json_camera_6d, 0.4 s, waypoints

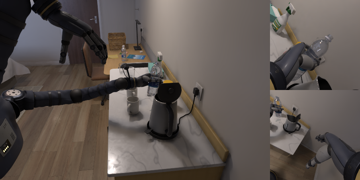R -152 -91 531, 0 88 48, 99 -5 10, 96, tips 15 -12 123, 21 106 124, 4 106 125, -13 107 122, -28 104 102. L 143 -57 1044, 92 19 -35, -40 44 -80, 14, tips 20 -36 123, 20 -73 124, 0 -57 128, -13 -59 120, -28 -67 109. Camera 697, 0 -88 -48
{"right": {"position": [-0.152, -0.091, 0.531], "rotation": [-0.111, -0.478, 0.872, 0.994, -0.054, 0.097], "gripper": 0.096, "thumb": [0.015, -0.012, 0.123], "index": [0.021, 0.106, 0.124], "middle": [0.004, 0.106, 0.125], "ring": [-0.013, 0.107, 0.122], "little": [-0.028, 0.104, 0.102]}, "left": {"position": [0.143, -0.057, 1.044], "rotation": [-0.003, -0.877, -0.480, -0.399, 0.441, -0.804], "gripper": 0.014, "thumb": [0.020, -0.036, 0.123], "index": [0.020, -0.073, 0.124], "middle": [0.000, -0.057, 0.128], "ring": [-0.013, -0.059, 0.120], "little": [-0.028, -0.067, 0.109]}}

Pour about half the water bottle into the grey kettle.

{"right": {"position": [-0.153, -0.091, 0.530], "rotation": [-0.111, -0.478, 0.871, 0.994, -0.054, 0.096], "gripper": 0.096, "thumb": [0.015, -0.012, 0.123], "index": [0.021, 0.106, 0.124], "middle": [0.004, 0.106, 0.125], "ring": [-0.013, 0.107, 0.122], "little": [-0.028, 0.104, 0.102]}, "left": {"position": [0.142, -0.058, 1.043], "rotation": [0.000, -0.876, -0.483, -0.398, 0.443, -0.804], "gripper": 0.000, "thumb": [0.019, -0.063, 0.112], "index": [0.021, -0.070, 0.124], "middle": [0.005, -0.038, 0.120], "ring": [-0.012, -0.058, 0.119], "little": [-0.027, -0.065, 0.109]}}
